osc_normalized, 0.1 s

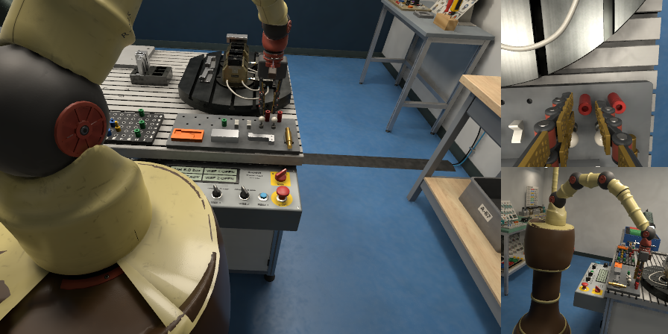R 616 -425 972, 0 0 -100, -23 -97 0, 28. Base. Camera -250 -154 1505, 72 -18 -67, -21 -98 4

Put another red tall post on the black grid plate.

[0.000, -0.001, -0.028, 0.000, 0.000, 0.000, 0.57, 0.000, 0.000, 0.000]
